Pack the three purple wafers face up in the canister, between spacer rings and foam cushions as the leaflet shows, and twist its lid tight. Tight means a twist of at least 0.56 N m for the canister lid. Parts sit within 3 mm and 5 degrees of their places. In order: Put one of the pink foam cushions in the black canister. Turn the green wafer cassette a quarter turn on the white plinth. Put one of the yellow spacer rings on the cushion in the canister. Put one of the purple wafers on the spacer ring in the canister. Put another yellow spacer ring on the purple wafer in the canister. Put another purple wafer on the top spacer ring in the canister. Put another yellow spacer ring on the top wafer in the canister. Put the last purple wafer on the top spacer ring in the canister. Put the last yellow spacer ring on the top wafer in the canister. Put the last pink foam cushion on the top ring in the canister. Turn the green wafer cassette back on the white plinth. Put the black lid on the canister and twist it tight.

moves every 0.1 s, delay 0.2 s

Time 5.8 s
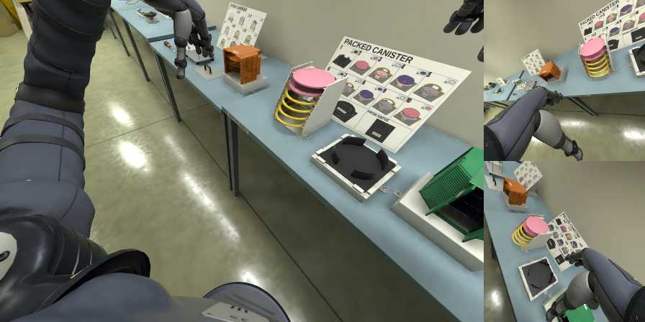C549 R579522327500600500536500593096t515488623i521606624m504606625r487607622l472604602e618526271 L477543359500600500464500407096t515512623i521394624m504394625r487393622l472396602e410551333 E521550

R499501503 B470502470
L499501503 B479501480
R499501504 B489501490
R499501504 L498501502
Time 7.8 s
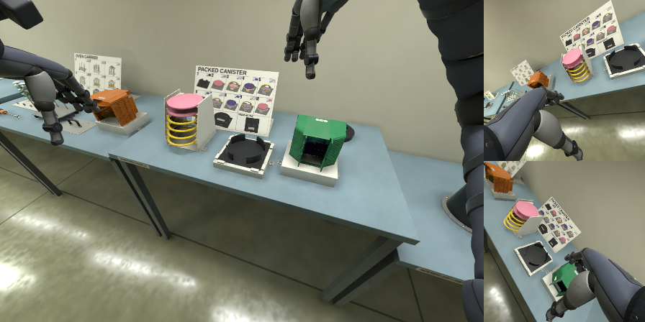C540 R522525352500600500485500599096t515488623i521606624m504606625r487607622l472604602e586528318 L417545328500600500515500401096t515512623i521394624m504394625r487393622l472396602e374554272 E491540

hold
hold
hold
hold
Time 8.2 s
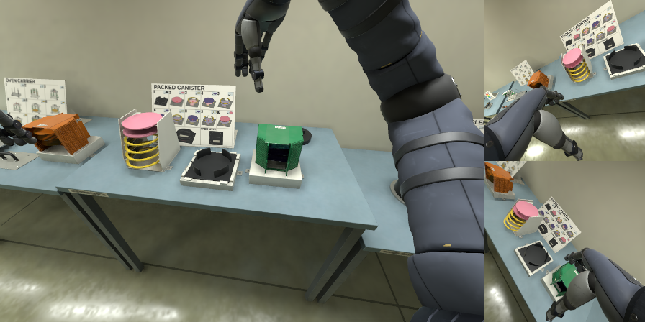C538 R505525354500600500471500596096t515488623i521606624m504606625r487607622l472604602e573529329 L404546315500600500529500404096t515512623i521394624m504394625r487393622l472396602e370555253 E483538

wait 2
Li499500500m500507500r500502500
Li497500500m500533494r500520501l501508504
Li495500500m501555473r501552487l503537506
Li495500500m502551457r502562458l507561486
Lm502528461r502542447l506554460
Lm501509478r502515460l505527456
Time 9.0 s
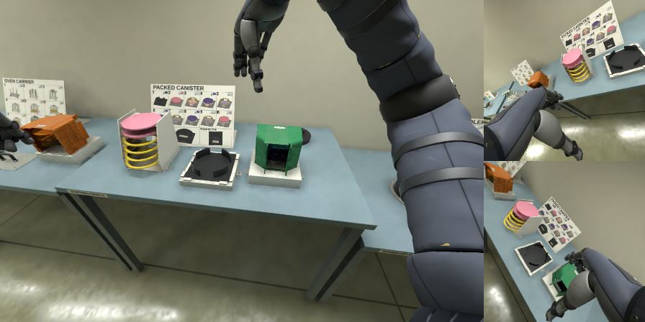C538 R504525354500600500471500596096t515488623i521606624m504606625r487607622l472604602e573529329 L404546315500600500529500404086t515512623i518395624m504428618r488418621l473408608e370555253 E483538

Lm501503491r501502486l501504473
Lm500501494r500500498l500500491
Lm500500496r500500498
Lr500500498l500500498
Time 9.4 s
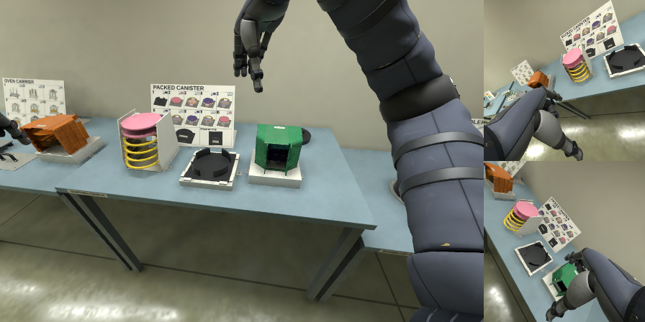C538 R504525354500600500471500596096t515488623i521606624m504606625r487607622l472604602e573529329 L404546315500600500529500404072t515512623i515395624m506457578r490460569l479462565e370555253 E483538

L500500502501500500500r500500498
L499499506503500500500r500500498l500500498
L498498511505499501500l500500498
L497497515507499501500
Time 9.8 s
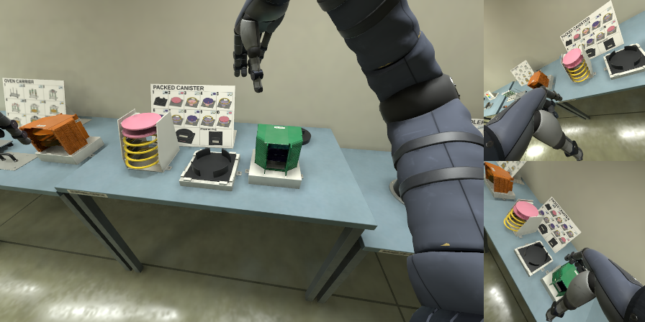C538 R504525354500600500471500596096t515488623i521606624m504606625r487607622l472604602e573529329 L404546315500600500529500404072t515512623i515395624m506457574r490460567l479461562e370555253 E483538

L496496519509499502500e499499497
L494494523511498502500e499498497
L493492526513498503500e499502499
L492491528515499505500e499502498
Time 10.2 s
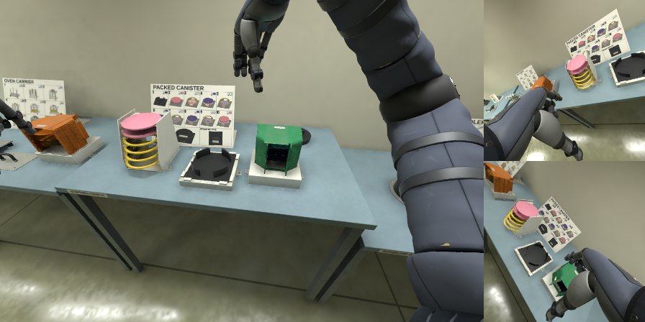C538 R504525354500600500471500596096t515488623i521606624m504606625r487607622l472604602e573529329 L403545322498599510530510405072t515512623i515395624m506457574r490460566l478461560e370555253 E483538

L490489530516499506500e499501497
L488487532518500508500e499503498
L488484533519501510500e499503498
L489481532520501512500e499502498
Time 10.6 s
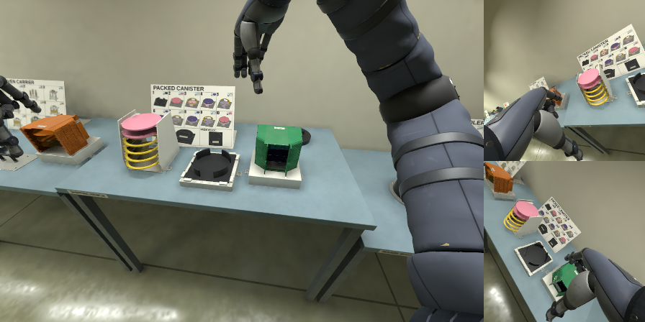C538 R504525354500600500471500596096t515488623i521606624m504606625r487607622l472604602e573529329 L399541335491595530531531410072t515512623i515395624m506457574r490460566l478461560e370555252 E483538

L490480530521502514500e499503497
L492478529521504517500e498504496
L494477527521505520500e498504497
L499477524521507523500e499504497
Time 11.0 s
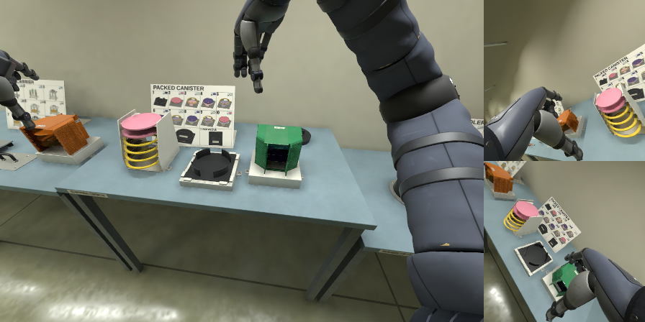C538 R504525354500600500471500596096t515488623i521606624m504606625r487607622l472604602e573529329 L394532350477580556521560423072t515512623i515395624m506457574r490460566l478461560e369556252 E483538

L506480521520508526500e498504496
Re500500501 L513484518518510528500e499503497
L519489515516512530500e499504497
L526495512514514532500e499504497
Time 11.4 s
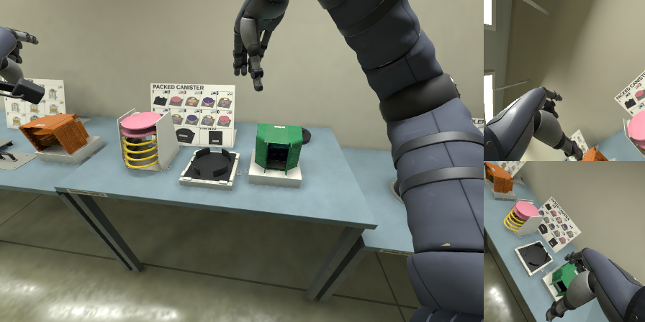C538 R504525354500600500471500596096t515488623i521606624m504606625r487607622l472604602e573529329 L393521361462549578490582444072t515512623i515395624m506457574r490460566l478461560e369557251 E483538

L533502510513515534500e500503499
L541506509512516536500e501502503
L548512508510518538500e503501507
L551516507507518539500
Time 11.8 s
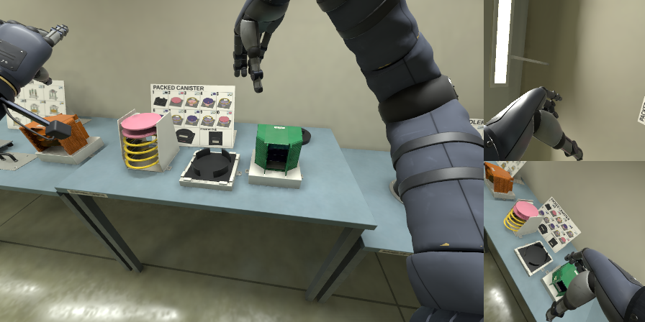C538 R504526354500600500471500596096t515488623i521606624m504606625r487607622l472604602e573529330 L404518367464513593443576468072t515512623i515395624m506457574r490460566l478461560e369559250 E483538

L551521507505517539500
L547529507503516538500e507496518
L541537507501515538500e508496517
L531545507498512539500e508495516
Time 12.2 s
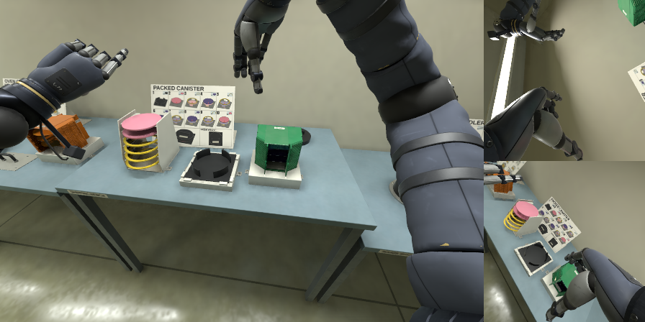C538 R504526354500600500471500596096t515488623i521606624m504606625r487607622l472604602e573530330 L426524371490487599406533494072t515512623i515395624m506457574r490460566l478461560e371558255 E483538

L521548506496510539500e509494517
L511551507493507538500e509493515
L501551507492505537500e509493515
L491548507492503536500e509492514
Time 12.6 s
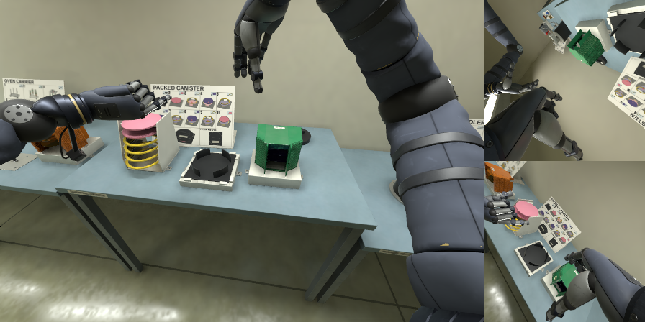C538 R504526354500600500471500596096t515488623i521606624m504606625r487607622l472604602e573530329 L441542374515491598404476513072t515512623i515395624m506457574r490460566l478461560e374556262 E483538

L483543507492501535500e509491513
L478538506491498533500e509492512
L473531505492496531500e509492512
L471524504492495528500e508493510
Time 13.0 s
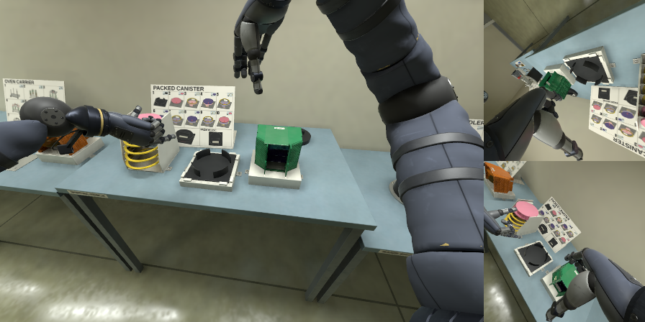C538 R504526354500600500471500596096t515488623i521606624m504606625r487607622l472604602e573530330 L438564377520512597431432523072t515512623i515395624m506457574r490460566l478461560e378553267 E483538

L470519503493495526500e508494510
L471513502494494523500e507494508
L472509502495494520500e506495506
L475505501496494517500e506496507
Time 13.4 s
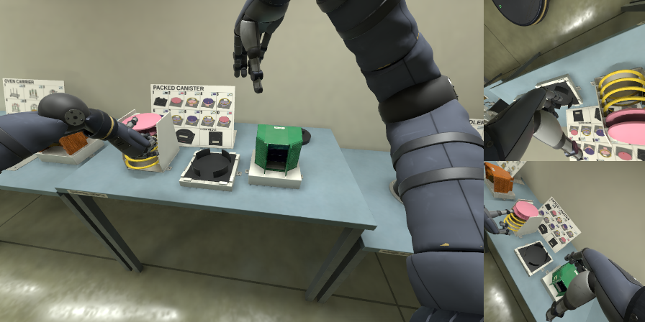C538 R504526354500600500471500596096t515488623i521606624m504606625r487607622l472604602e573529330 L425576379505528596464411528072t515512623i515395624m506457574r490460566l478461560e381550272 E483538

L479502500497495515500e505496506
L484500499497495512500e504497504
L488500499498496509500
L492499500499497506500
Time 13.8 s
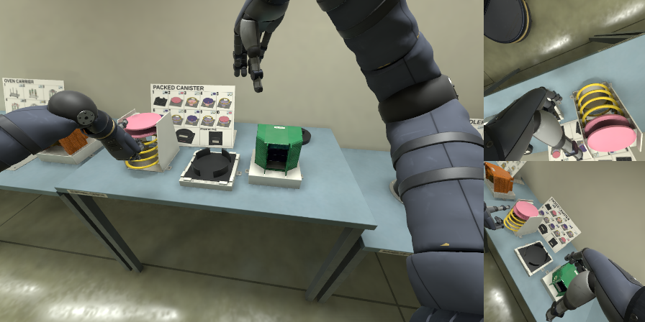C538 R504525354500600500471500596096t515488623i521606624m504606625r487607622l472604602e573529329 L413579379489533594486406532072t515512623i515395624m506457574r490460566l478461560e383548274 E483538

L495499500
hold
hold
hold
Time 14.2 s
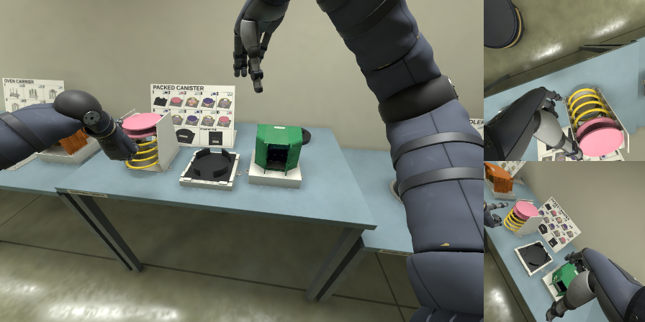C538 R504525354500600500471500596096t515488623i521606624m504606625r487607622l472604602e573529329 L409579379482534592494406533072t515512623i515395624m506457574r490460566l478461560e384547275 E483538

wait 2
Rm500497500
Ri498500500m500480498r500487501l500497502
Ri496500500m500453483r500460494l502476507
Ri495500500m502444459r502439468l506444494
Rm502461454r503449451l507439465
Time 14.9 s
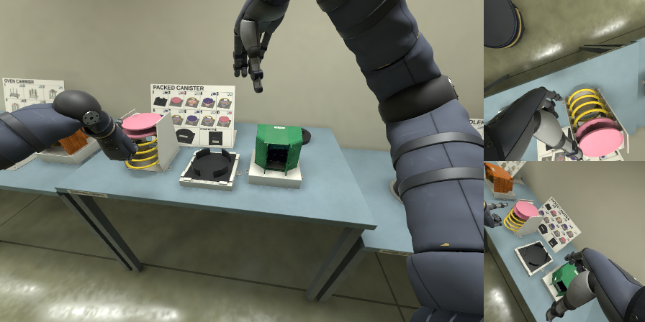C538 R504525354500600500471500596096t515488623i521606624m504600625r487604622l472604603e573529329 L409579379482534592493406533072t515512623i515395624m506457574r490460566l478461560e384547275 E483538

Ri498500500m502484467r502476453l504462454
Rr501495474l501490464
Rl500501488
Rm500500499l501500498
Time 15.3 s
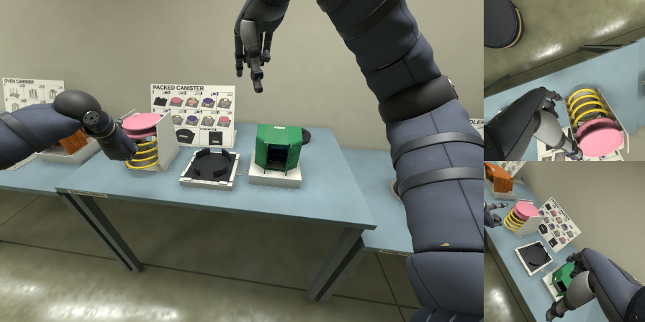C538 R504525354500600500471500596071t515488623i516604624m506544578r490540576l479538575e573529329 L409579379482534592493406533072t515512623i515395624m506457574r490460566l478461560e384547275 E483538

Rr500500499l501500498
Rl501500498
R499500499
R497502498499498501500l500501499
R494503497497497503500e503501500
R492505496496496504500e504501499
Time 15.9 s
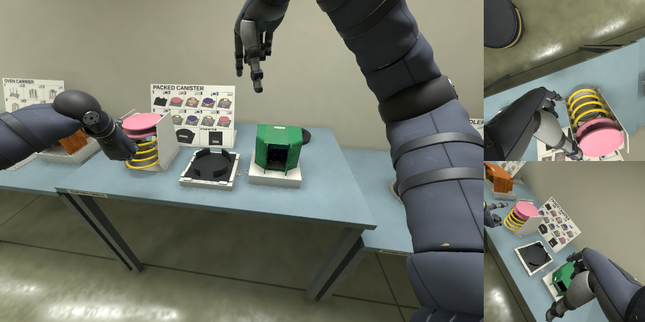C538 R504525354500600500471500596071t515488623i516605624m506543575r490540566l479538561e573529329 L409579379482534592493406533072t515512623i515395624m506457574r490460566l478461560e384547275 E483538

R490506494495494505500e504502500
R487507492493493507500e503504500
R485507490491492508500e504505500 L500500500
R483507488490492510500e505506501
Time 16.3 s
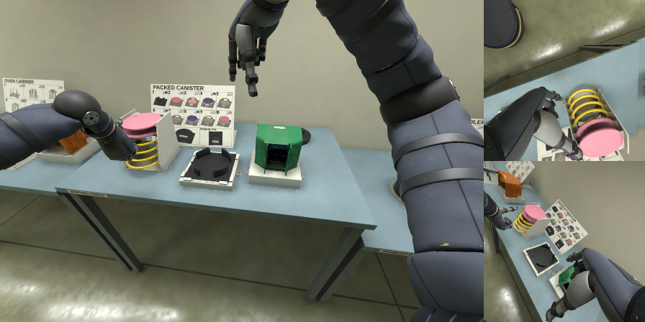C538 R501528352495600494464503593071t515488623i516605624m506543575r490540566l479539560e574530330 L409579379482534592493406533072t515512623i515395624m506457574r490460566l478461560e384547275 E483538

R481505485488491512500e506506501
R480504481486490513500e506507500
R480503478484491515500e507508500
R480499477482491517500e508509500
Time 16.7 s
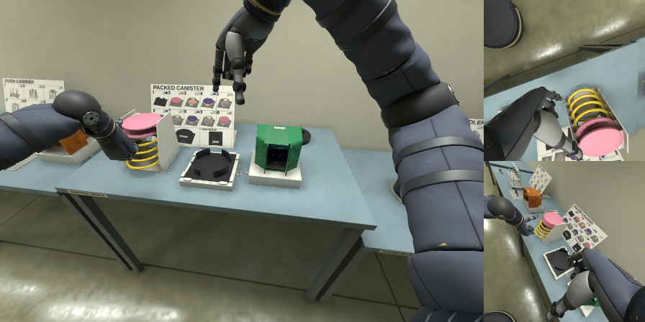C538 R493530346482596478452511587071t515488623i515606624m506543575r490540566l479539560e576532330 L409579379482534592493406533072t515512623i515395624m506457574r490460566l478461560e384547275 E483538

R480494476480492518500e508509500
R482488475477493519500e508510500
R484482476474494521500e509510500
R486476479472496522500e510511500
